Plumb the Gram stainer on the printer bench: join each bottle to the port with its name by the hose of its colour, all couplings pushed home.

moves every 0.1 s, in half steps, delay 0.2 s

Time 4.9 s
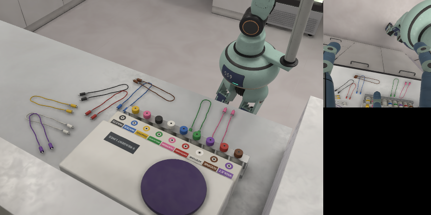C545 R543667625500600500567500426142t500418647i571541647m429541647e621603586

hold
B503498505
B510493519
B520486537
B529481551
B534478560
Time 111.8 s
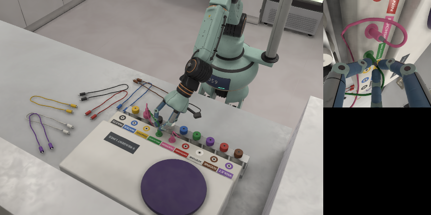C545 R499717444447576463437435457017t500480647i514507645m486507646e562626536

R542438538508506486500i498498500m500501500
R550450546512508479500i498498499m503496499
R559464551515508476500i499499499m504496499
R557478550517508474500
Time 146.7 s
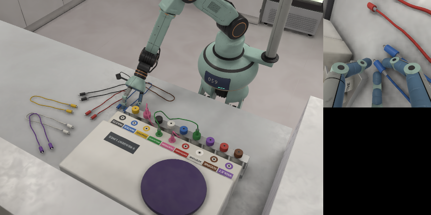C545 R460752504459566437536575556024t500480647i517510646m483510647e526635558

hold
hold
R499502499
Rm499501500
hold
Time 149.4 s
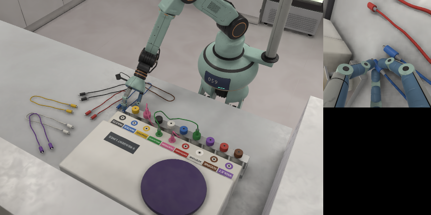C545 R460753504459566437536575556010t500487647i512504647m488504647e525636558

hold
R500496500
R500490500
R500480500500500503500
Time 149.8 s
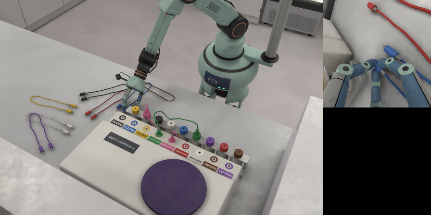C545 R460753504459566437536575556010t500487647i512504647m488504647e525636558

R500466500500498506500
R501442499499494510500
R501424499499488513500
R499422499502480516500
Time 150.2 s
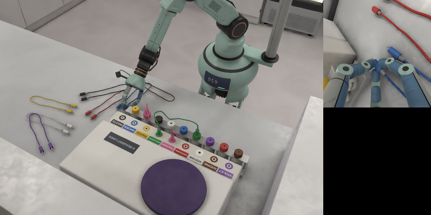C545 R460748504458565436534576556010t500487647i512504647m488504647e528633559

R496428501506474517500
R499440501509472517500
R501448501510472515500
R500458500512472514500
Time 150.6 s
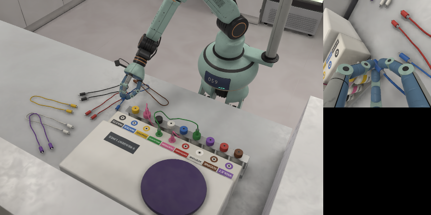C545 R460732503460561432517578560010t500487647i512504647m488504647e535624564

R500466497513472515500
R500468492513474515500
R498468490514474514500
R498468487514474514500
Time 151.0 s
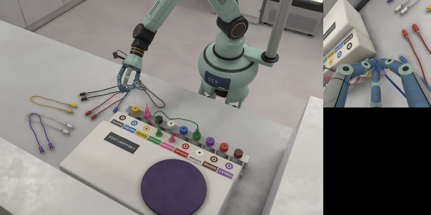C545 R460722503468563430494573568010t500487647i512504647m488504647e538621567

R498468487514474514500
R500468486516474515500
R498468484516476515500
R498470482517476517500
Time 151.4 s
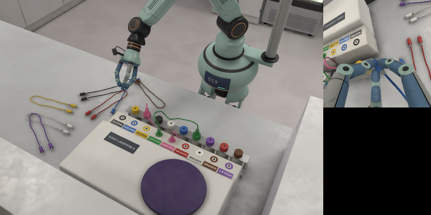C545 R460715501474568431472563572010t500487647i512504647m488504647e541619568

R498470479517476517500
R500472477517478517500
R501472476519478518500
R504474476520478517500
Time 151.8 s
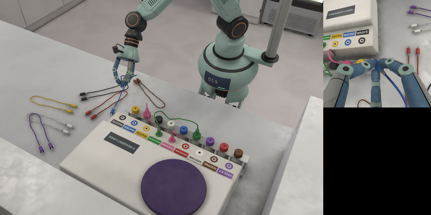C545 R460708497478573436451549572010t500487647i512504647m488504647e543618567

R505476474520478517500
R507480470520480517500
R509482467520482517500
R509484467520482517500
